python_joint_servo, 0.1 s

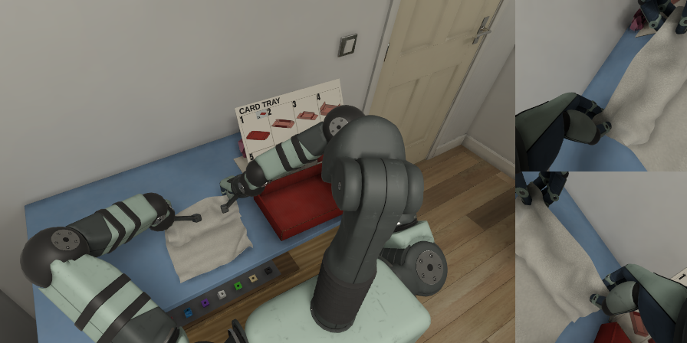R joints 128 4 41 104 37 14 -1, 553 -36 105, 7 1 -100, 99 12 7, 0, tips 13 36 103, 17 48 106, 3 47 105, -11 41 103. L joints 124 31 45 110 40 18 -25, 557 151 106, 6 -1 -100, -99 13 -7, 0, tips 13 -37 101, 18 -48 104, 3 -47 104, -10 -45 102. Torso joints 765. Base. Camera -85 207 911, 62 -33 -71, -47 -88 0
right.servo_j([2.231, 0.065, 0.715, 1.808, 0.654, 0.242, -0.016])
right.gripper.move(0.000)
right.move_thumb(0.013, 0.036, 0.103)
right.move_index(0.017, 0.048, 0.106)
right.move_middle(0.003, 0.047, 0.105)
right.move_ring(-0.011, 0.041, 0.103)
left.servo_j([2.167, 0.542, 0.787, 1.911, 0.696, 0.321, -0.432])
left.gripper.move(0.000)
left.move_thumb(0.013, -0.037, 0.101)
left.move_index(0.018, -0.048, 0.104)
left.move_middle(0.003, -0.047, 0.104)
left.move_ring(-0.010, -0.045, 0.102)
torso.move(0.765)
base.move(0.000, 0.000, 0.000)

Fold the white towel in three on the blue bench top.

right.servo_j([2.244, 0.066, 0.720, 1.875, 0.669, 0.292, 0.027])
right.move_thumb(0.015, 0.050, 0.097)
right.move_index(0.017, 0.035, 0.100)
right.move_middle(0.004, 0.042, 0.103)
right.move_ring(-0.011, 0.042, 0.103)
left.servo_j([2.178, 0.558, 0.777, 1.985, 0.697, 0.390, -0.405])
left.move_thumb(0.014, -0.047, 0.097)
left.move_index(0.017, -0.040, 0.101)
left.move_middle(0.003, -0.045, 0.103)
